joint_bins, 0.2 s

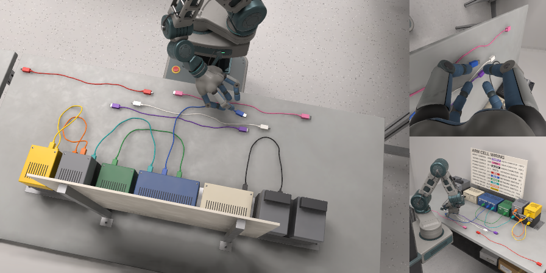R joints -67 124 25 140 -46 37 -61, 367 156 69, 24 68 -69, 83 23 51, 39, tips 0 -29 157, 29 0 157, 0 29 157, -30 0 157. Torso joints 581. Base. Camera 927 152 1248, -33 -5 -94, -17 98 1

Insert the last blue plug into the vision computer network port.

126 123 135 127 131 123 124 62 128 128 128 128 128 128 128 128 128 128 128 128 128 128 128 128
